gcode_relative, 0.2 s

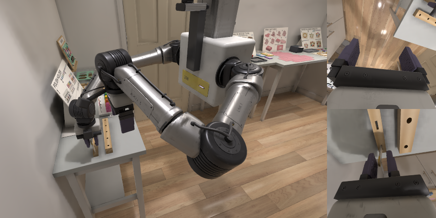R 599 -27 74, 0 0 -100, -99 15 0, 24. L 494 165 285, 0 0 -100, 0 -100 0, 94. Base. Camera 590 616 601, -40 -74 -53, -88 47 0

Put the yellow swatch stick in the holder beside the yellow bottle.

T1 G91 G1 X0.7 Y0.2 Z-1.6
